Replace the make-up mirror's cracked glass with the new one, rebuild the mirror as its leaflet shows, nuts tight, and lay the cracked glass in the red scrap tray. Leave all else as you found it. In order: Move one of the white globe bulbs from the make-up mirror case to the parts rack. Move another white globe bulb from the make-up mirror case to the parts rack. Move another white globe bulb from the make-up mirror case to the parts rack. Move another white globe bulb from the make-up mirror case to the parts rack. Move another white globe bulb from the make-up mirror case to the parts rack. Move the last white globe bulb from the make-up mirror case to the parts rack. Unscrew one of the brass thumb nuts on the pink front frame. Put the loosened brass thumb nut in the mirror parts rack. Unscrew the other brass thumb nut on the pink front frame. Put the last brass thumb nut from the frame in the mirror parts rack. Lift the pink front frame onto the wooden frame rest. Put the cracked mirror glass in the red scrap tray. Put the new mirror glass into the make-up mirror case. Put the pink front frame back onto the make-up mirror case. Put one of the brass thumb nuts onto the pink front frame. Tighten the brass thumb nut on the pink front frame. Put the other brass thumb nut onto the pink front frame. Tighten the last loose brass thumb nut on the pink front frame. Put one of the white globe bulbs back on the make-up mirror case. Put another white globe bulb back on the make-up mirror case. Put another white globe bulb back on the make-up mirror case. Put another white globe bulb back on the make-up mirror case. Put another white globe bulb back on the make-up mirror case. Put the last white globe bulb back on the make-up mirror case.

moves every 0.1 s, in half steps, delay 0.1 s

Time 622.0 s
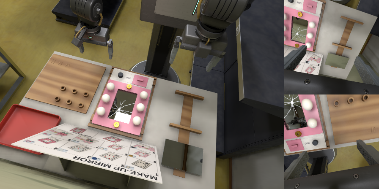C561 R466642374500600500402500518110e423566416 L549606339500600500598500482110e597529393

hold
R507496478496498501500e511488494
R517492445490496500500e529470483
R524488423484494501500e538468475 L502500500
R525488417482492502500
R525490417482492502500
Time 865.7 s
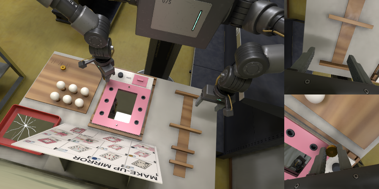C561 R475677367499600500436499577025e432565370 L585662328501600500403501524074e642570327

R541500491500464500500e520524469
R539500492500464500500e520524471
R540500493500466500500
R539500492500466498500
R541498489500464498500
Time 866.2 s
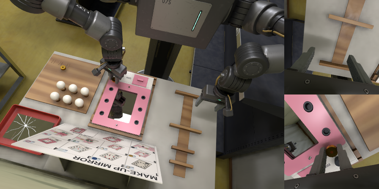C561 R486677365499600500414499551025e439569362 L585662328501600500403501524074e642570327

R539500492500464500500
R539500492500464500500
R541500489500464500500
R543500489500466500500
R539500492500468500500e543496480
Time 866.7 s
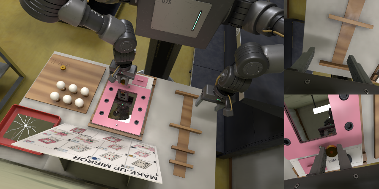C561 R497677362499600500402499519025e450570356 L585662328501600500403501524074e642570327

R531498493500472498500
R518498496500484498500
hold
R500500500
hold
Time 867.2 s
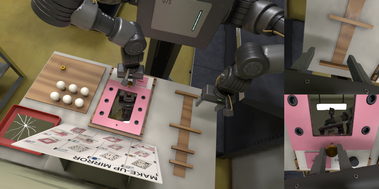C561 R502677361500600500400500503025e454570354 L585662328501600500403501524074e642570327

hold
R498504500
R498510500
R496512501
R496510501
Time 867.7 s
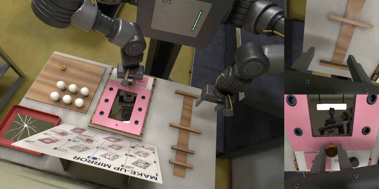C561 R502678361500600500400500503025e454571353 L585662328501600500403501524074e642570327

R498508500
R500508500
R500508500
R500508500
R500508500
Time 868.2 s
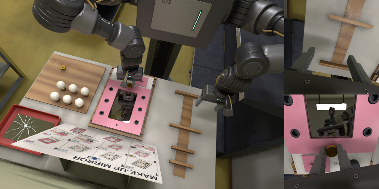C561 R502681361500600500400500503025e454574352 L585662328501600500403501524074e642570327

R500506502
R500504502
hold
hold
hold
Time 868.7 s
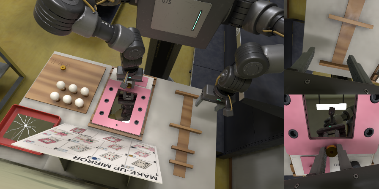C561 R502682361500600500400500503025e454575352 L585662328501600500403501524074e642570327

hold
R502500498
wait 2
R500500498
R500502498
hold
R500504498
hold
R500506498
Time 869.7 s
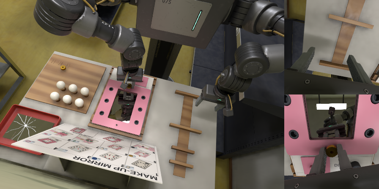C561 R502682361500600500400500503025e454575352 L585662328501600500403501524074e642570327

hold
hold
hold
hold
R500500500500520500500
R500500500500544500500
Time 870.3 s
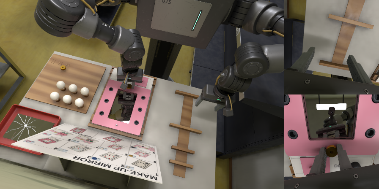C561 R502683361500600500400500505025e454576351 L585662328501600500403501524074e642570327

R500500500500570500500e510492498
R500500500500592500500
R502500500500600500500
R502500500500600500500e505496503
R502500500500602500500
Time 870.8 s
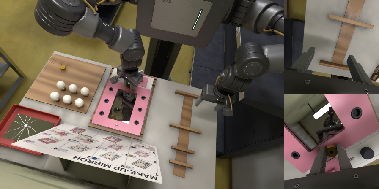C561 R502683361500600500431500573025e455574351 L585662328501600500403501524074e642570327

R502500500500602500500
R502500500500600500500e506494499
R502500500500602500500
R502500500500600500500
R502500500500600500500e504496501
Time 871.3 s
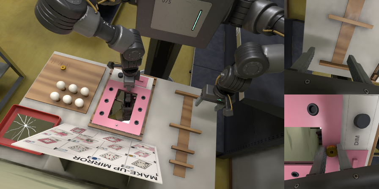C561 R501683361500600500520500598025e456574352 L585662328501600500403501524074e642570327

R502500500500600500500
R502500500500602500500e504494501
R502500500500602500500
R502500500500600500500e504492501
R502500500500602500500
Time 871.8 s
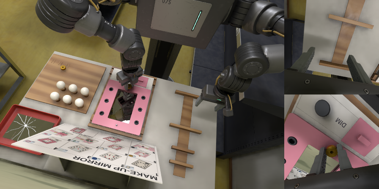C561 R502683361500600500591500541025e457572352 L585662328501600500403501524074e642570327

R502500498500602500500e504494499
R502500498500600500500e493506497
R502500498500600500500
R502500498500602498500
R502500498500602500500
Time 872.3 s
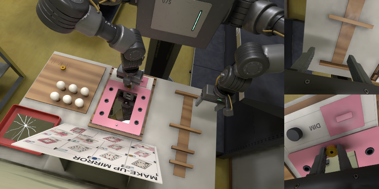C561 R502683361500600500586500449025e457573352 L585662328501600500403501524074e642570327

R502500498500602500500
R500500498500602500500
R500500498500602500500
R500500498500602500500e506494499
R500500498500602500500
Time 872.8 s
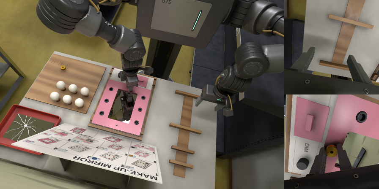C561 R502683361500600500508500400025e458572351 L585662328501600500403501524074e642570327

R500502498498600500500
R500502498500600500500e505496503
R498502498500598500500
R500502498498580500500
R500502498500558500500
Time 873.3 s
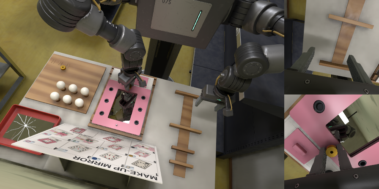C561 R502683361500600500426500433025e458571352 L585662328501600500403501524074e642570327

R500502498500532500500
hold
hold
R500502498500498500514
R500502498500498500511
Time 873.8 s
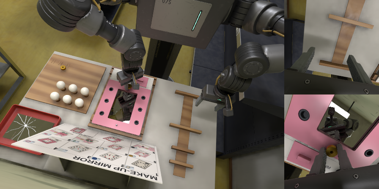C561 R502683361500600500414500450025e458571352 L585662328501600500403501524074e642570327

hold
hold
hold
hold
hold
